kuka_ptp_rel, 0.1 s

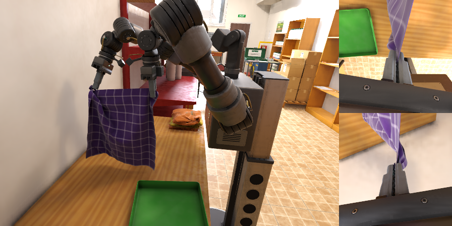R joints 124 -14 -105 38 -73 37 155, 645 90 1187, 27 35 -90, -1 93 36, 2. L joints 146 25 -104 116 -70 54 -3, 375 144 1188, -7 -7 -100, -15 -98 8, 2. Torso joints 676. Base. Camera 224 930 1414, 10 -93 -36, -99 -12 4

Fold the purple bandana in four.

R: PTP_REL {A1 -0.03, A2 -0.11, A3 -0.45, A4 -0.01, A5 -0.20, A6 0.19, A7 -0.27}
R: GRIP(0.0)
L: PTP_REL {A1 -0.34, A2 -0.10, A3 0.28, A4 0.32, A5 0.31, A6 -0.34, A7 0.68}
L: GRIP(2.8)
